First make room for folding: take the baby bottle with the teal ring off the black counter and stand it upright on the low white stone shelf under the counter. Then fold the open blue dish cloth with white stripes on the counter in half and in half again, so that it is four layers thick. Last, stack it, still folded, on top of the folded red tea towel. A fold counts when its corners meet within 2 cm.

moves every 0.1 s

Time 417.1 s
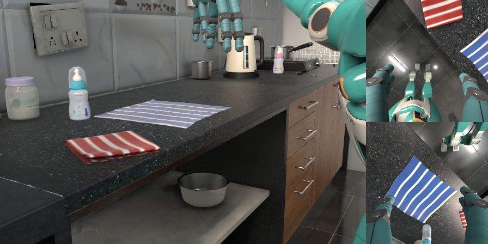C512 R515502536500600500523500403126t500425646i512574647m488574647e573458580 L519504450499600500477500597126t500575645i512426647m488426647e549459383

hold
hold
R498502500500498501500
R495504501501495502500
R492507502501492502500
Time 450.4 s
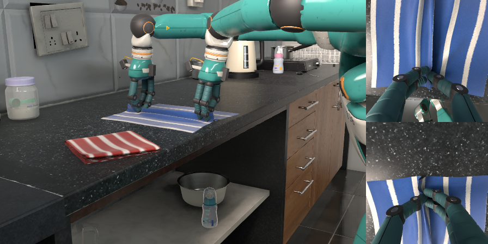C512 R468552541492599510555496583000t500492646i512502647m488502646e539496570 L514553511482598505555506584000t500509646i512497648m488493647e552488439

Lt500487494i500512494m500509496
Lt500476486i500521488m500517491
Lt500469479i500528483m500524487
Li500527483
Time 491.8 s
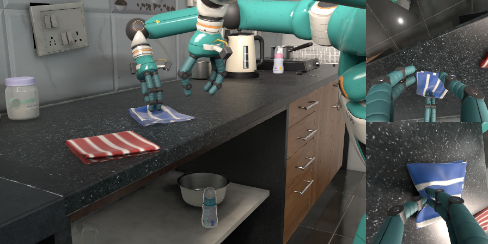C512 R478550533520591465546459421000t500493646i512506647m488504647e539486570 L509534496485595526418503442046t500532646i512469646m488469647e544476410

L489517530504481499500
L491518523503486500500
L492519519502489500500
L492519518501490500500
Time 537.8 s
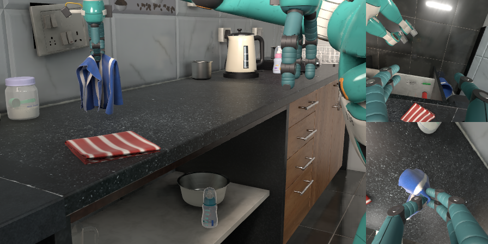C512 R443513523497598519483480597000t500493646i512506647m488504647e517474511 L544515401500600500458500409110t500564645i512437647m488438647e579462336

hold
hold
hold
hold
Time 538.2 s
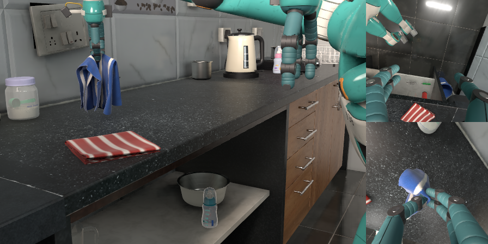C512 R443513523497598519483480597000t500493646i512506647m488504647e517474511 L544515401500600500458500409110t500564645i512437647m488438647e579462336

hold
hold
hold
hold
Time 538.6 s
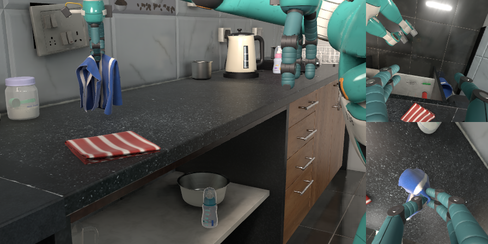C512 R443513523497598519483480597000t500493646i512506647m488504647e517474511 L544515401500600500458500409110t500564645i512437647m488438647e579462336

hold
hold
hold
hold
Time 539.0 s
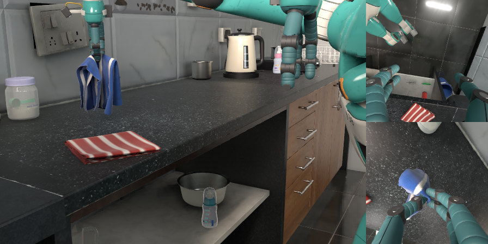C512 R443513523497598519483480597000t500493646i512506647m488504647e517474511 L544515401500600500458500409110t500564645i512437647m488438647e579462336

hold
hold
hold
R499500499499500500500
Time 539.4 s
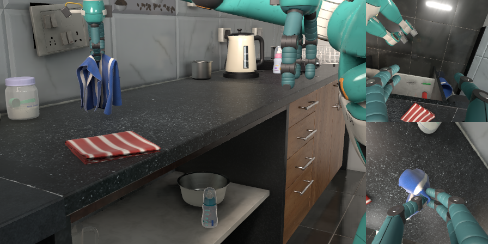C512 R443513523497598519483480597000t500493646i512506647m488504647e517474511 L544515401500600500458500409110t500564645i512437647m488438647e579462336

hold
hold
R501499491499499500500e500498512
R503498480498497500500e502499525
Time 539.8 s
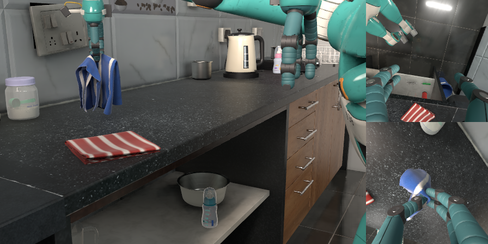C512 R443512520497598518482482597000t500493646i512506647m488504647e517473514 L544515401500600500458500409110t500564645i512437647m488438647e579462336

R507497473498496499500
R509496464497495499500
R511496456496494499500
R512496454496494499500
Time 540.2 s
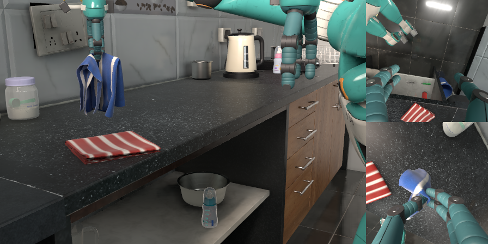C512 R447511503496599514474486595000t500493646i512506647m488504647e517473520 L544515401500600500458500409110t500564645i512437647m488438647e579462336

R512496455496494499500
R512496454495494498500
R513497455495495498500
R514498455495495498500
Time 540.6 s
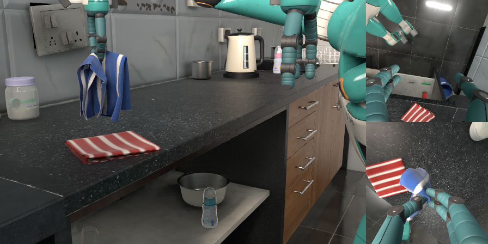C512 R454509483498600507465493593000t500493646i512506647m488504647e517472515 L544515401500600500458500409110t500564645i512437647m488438647e579462336

R515498456494495498500
R515499456494495498500
R515500456494495498500
R516500456494495498500
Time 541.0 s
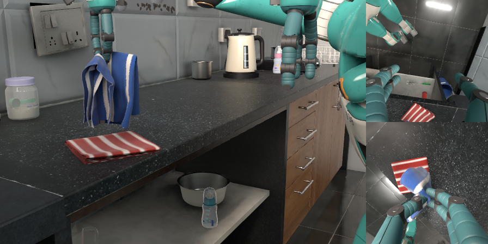C512 R461509464501600498458502591000t500493646i512506647m488504647e517473509 L544515401500600500458500409110t500564645i512437647m488438647e579462336

R516500456495496497500
R516500457495497497500
R517501459495497498500
R516501461495497498500
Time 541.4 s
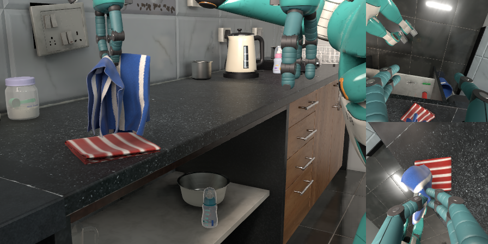C512 R469509445505600492453510588000t500493646i512506647m488504647e518474500 L544515401500600500458500409110t500564645i512437647m488438647e579462336

R515501462495498498500
R516502463495498498500
R516503465496498498500
R514502468496499498500
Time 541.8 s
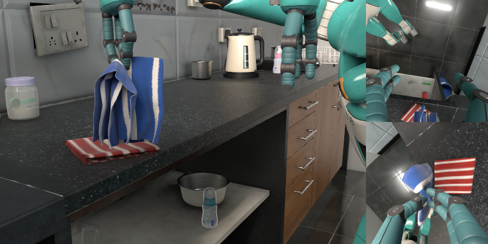C512 R475510431508599486451516586000t500493646i512506647m488504647e519475491 L544515401500600500458500409110t500564645i512437647m488438647e579462336

R510501475497499499500
R505501488
R501500497499500500500
hold
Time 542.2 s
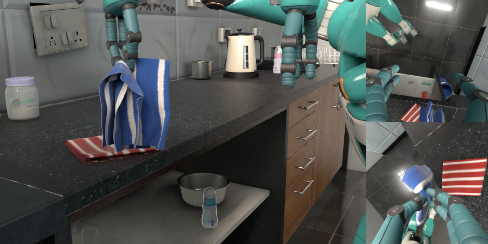C512 R478510424509598483451519585000t500493646i512506647m488504647e521475487 L544515401500600500458500409110t500564645i512437647m488438647e579462336

R500500501
hold
hold
hold
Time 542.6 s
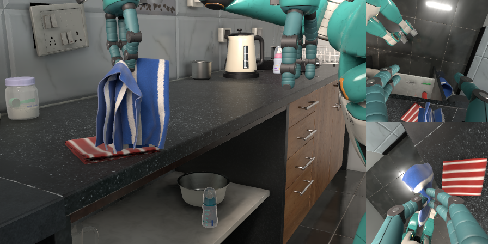C512 R478510424509598483451519585000t500493646i512506647m488504647e520475487 L544515401500600500458500409110t500564645i512437647m488438647e579462336

hold
hold
R500500501
hold
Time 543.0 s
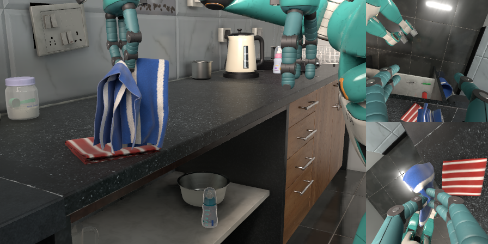C512 R478510424509598483451519585000t500493646i512506647m488504647e520475488 L544515401500600500458500409110t500564645i512437647m488438647e579462336

hold
hold
hold
hold
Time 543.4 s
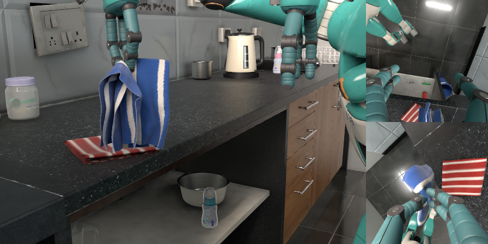C512 R478510424509598483451519585000t500493646i512506647m488504647e520475488 L544515401500600500458500409110t500564645i512437647m488438647e579462336

hold
hold
hold
hold
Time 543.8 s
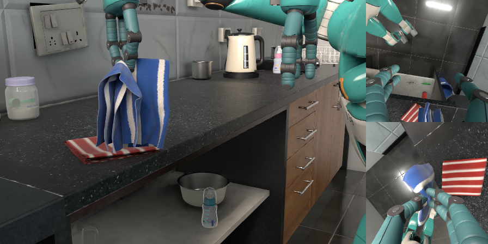C512 R478510424509598483451519585000t500493646i512506647m488504647e520475488 L544515401500600500458500409110t500564645i512437647m488438647e579462336

hold
hold
hold
hold
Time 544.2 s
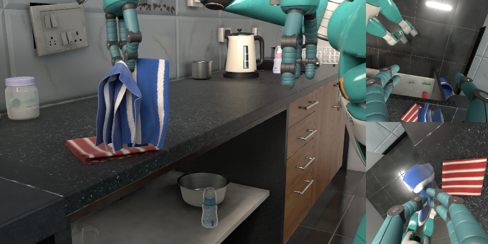C512 R478510424509598483451519585000t500493646i512506647m488504647e520475488 L544515401500600500458500409110t500564645i512437647m488438647e579462336

hold
hold
hold
hold
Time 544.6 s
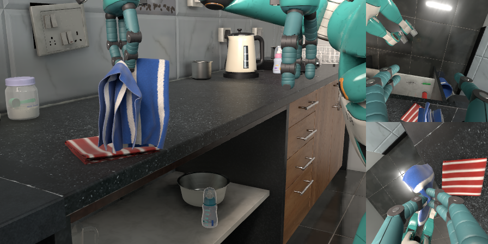C512 R478510424509598483451519585000t500493646i512506647m488504647e520475488 L544515401500600500458500409110t500564645i512437647m488438647e579462336

hold
hold
R495508509500500499500
R490516518499500499500
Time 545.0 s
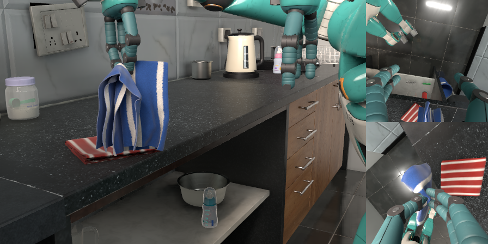C512 R477512427510598483451520585000t500493646i512506647m488504647e520476489 L544515401500600500458500409110t500564645i512437647m488438647e579462336

R488519523498500499500
R488519524497500499500
R488519523497500498500
R488520522497500498500
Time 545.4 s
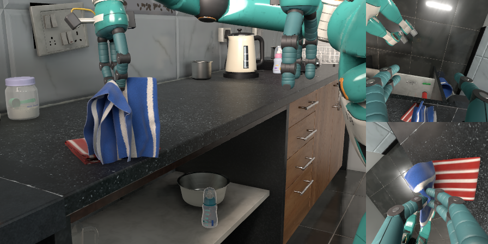C512 R472520436512597479452524584000t500493646i512506647m488504647e516482499 L544515401500600500458500409110t500564645i512437647m488438647e579462336

R488521522497500498500
R488521523497500498500
R488520523496500498500
R488520522496500498500
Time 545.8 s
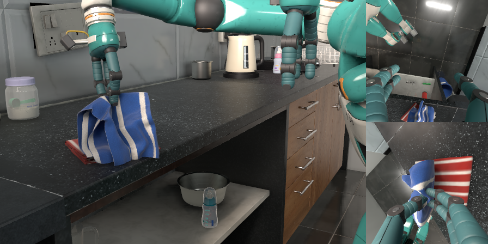C512 R466530446515595474453531583000t500493646i512506647m488504647e515488506 L544515401500600500458500409110t500564645i512437647m488438647e579462336

R488521521496500498500
R489521520496500498500
R490519519497500498500
R490519519497500498500
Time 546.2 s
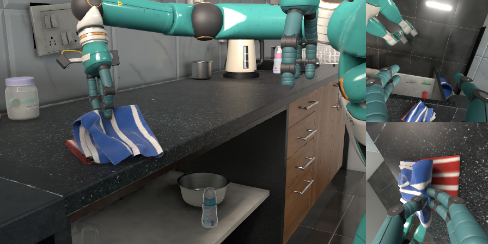C512 R460539455518593468454537581000t500493646i512506647m488504647e515493510 L544515401500600500458500409110t500564645i512437647m488438647e579462336

R491519518497500498500
R491518518497500499500
R491513516
R492509514
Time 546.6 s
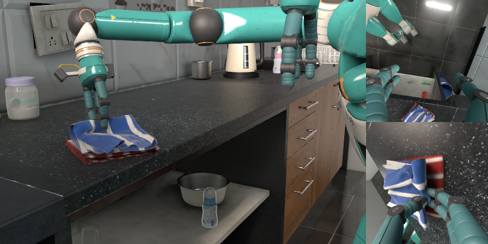C512 R456545462520591465454541579000t500493646i512506647m488504647e515496510 L544515401500600500458500409110t500564645i512437647m488438647e579462336

R496504508
R499501503
hold
hold
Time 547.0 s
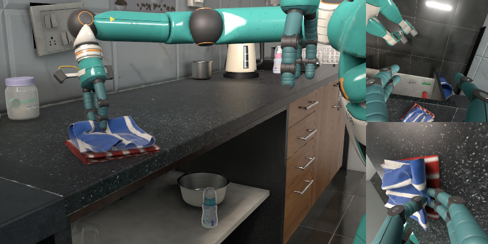C512 R456546464520592465454540579000t500493646i512506647m488504647e515496509 L544515401500600500458500409110t500564645i512437647m488438647e579462336

R500500500500500499500
hold
L495503505501503501500t500489500i500507499m500507499
L486509513503507503500t500485500i500511499m500511499
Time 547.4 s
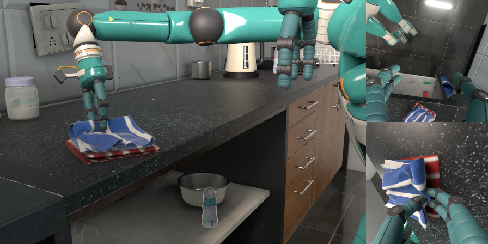C512 R456546464520591465454541579000t500493646i512506647m488504647e515496508 L542516403499600501455501411100t500559645i512441647m488442647e578463336

L477514520504510505500i500511500m500511500
L472518525505513506500i500505500m500506500
L470519527506514506500i500505500m500505500
L469519528506515507500t500501501i500507500m500507500
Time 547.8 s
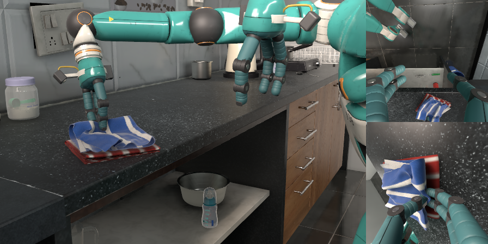C512 R456546464520591465454541579000t500493646i512506647m488504647e515496508 L529523414492599510438503422082t500550645i512450646m488451646e569468341

L469519528507515507500t500504500i500503500m500502500e481514514
L469520528507515507500t500501500i500502500m500502500
L469520527506514507500t500486499i500511500m500510500
L469520527506514507500t500497500i500499500m500499500
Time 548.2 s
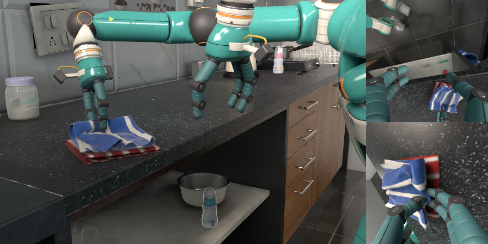C512 R456546464520591465454541579000t500493646i512506647m488504647e515496508 L515532426486597521422502438071t500545646i512457647m488458646e560475348

L470520526506513506500
L474520523505510505500m500494500
L478520518503506503500
L482520514501503502500i500499500
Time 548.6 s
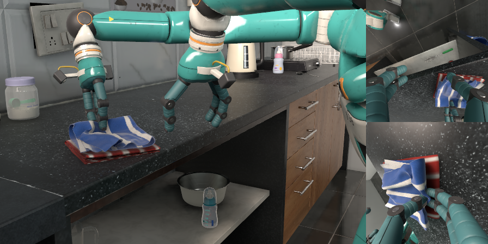C512 R456546464520591465454541579000t500493646i512506647m488504647e515496508 L504541436484594529414501449080t500549646i512452647m488453647e554484355

L484519512501502502500
L486518511
L490514508
hold
